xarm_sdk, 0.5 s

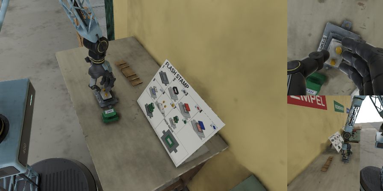R 455 325 881, 0 0 -100, 85 52 0, 25, tips 0 -24 176, 30 21 178, 0 25 180, -30 21 178. Base. Camera 423 -394 1616, 24 62 -75, 96 -28 8
arm.set_servo_cartesian([454.9, 324.9, 880.8, 179.7, 0.0, 121.3])
arm.set_gripper_position(141)
arm.move_thumb(0.0, -23.6, 176.0)
arm.move_index(30.3, 21.0, 178.2)
arm.move_middle(0.0, 24.9, 180.4)
arm.move_ring(-30.3, 20.9, 177.9)
base.move(0.0, 0.0, 0.0)

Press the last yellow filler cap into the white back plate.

arm.set_servo_cartesian([463.4, 329.0, 864.6, 179.9, 0.0, 121.3])
arm.set_gripper_position(125)
arm.move_thumb(0.0, -23.8, 175.9)
arm.move_index(30.3, 21.2, 178.2)
arm.move_middle(0.0, 21.8, 178.4)
arm.move_ring(-30.3, 21.5, 178.6)
